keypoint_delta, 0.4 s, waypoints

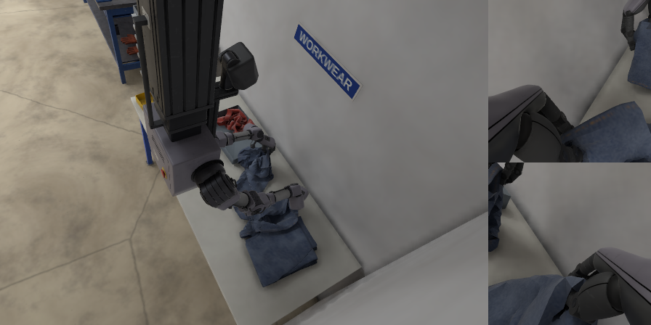R 542 1515 854, 10 98 18, 47 -21 86, 0, tips 23 61 116, 24 82 129, 5 47 125, -13 68 122, -33 69 110. L 390 1484 1127, 21 98 -1, -98 21 5, 2, tips 14 -32 124, 21 -49 125, 5 -49 127, -11 -45 121, -28 -48 109. Base. Camera 2415, 13 81 57, 99 -16 0

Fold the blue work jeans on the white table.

R500500500500499501500499501t497510494i500498500m500489494r500500500l500500500 L500498500505499500496501500t505461481i498521490m500513493r500503498l500499500 B500500500
